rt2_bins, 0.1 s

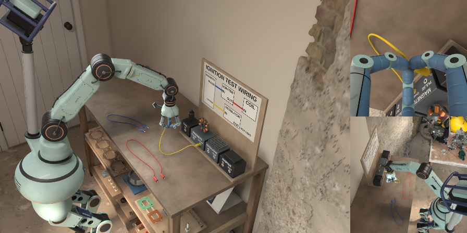R 515 -170 111, 0 0 -100, 100 0 0, 3, tips 0 -8 131, 10 4 132, -9 4 131. Base. Camera -294 -1417 1258, 45 67 -59, 83 -55 1

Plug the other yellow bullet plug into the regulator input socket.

0 128 128 128 128 128 128 255 128 128 128 128 128 128 128 128 128 127 125 128
